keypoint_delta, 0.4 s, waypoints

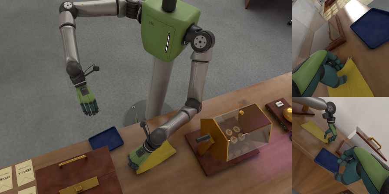R -208 943 562, 12 97 -22, 50 -25 -83, 28, tips 15 25 124, 21 69 125, 4 69 125, -13 68 122, -28 71 109. L 18 1079 347, 1 100 -1, 84 0 54, 22, tips 15 -25 125, 21 -61 126, 4 -63 125, -13 -62 122, -28 -63 109. Camera 1094, 5 82 57, 100 -6 0

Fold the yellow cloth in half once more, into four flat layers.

R500500500498502503502499495t500499500i500501500m500500500r500500500l500501500 L506505503483501490519501513t500491500i500512499m500508500r500510500l500508500
